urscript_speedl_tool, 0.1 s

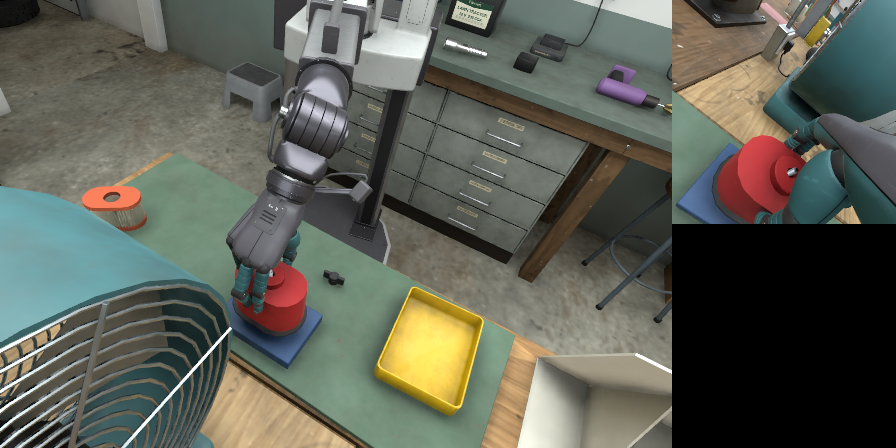R -31 491 352, 0 100 1, -50 1 -86, 66, tips 15 6 122, 24 87 123, 7 87 123, -8 28 68, -16 30 58. Camera 610, 9 71 70, 99 -13 0

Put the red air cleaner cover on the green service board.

speedl(in_tool([-0.006, -0.004, -0.033, 0.00, 0.00, 0.00]), a=5)
rq_move(114)
set_thumb([0.000, 0.000, 0.000])
set_index([0.000, 0.000, 0.000])
set_middle([0.000, 0.000, 0.000])
set_ring([0.000, 0.006, -0.016])
set_little([0.000, 0.000, 0.000])
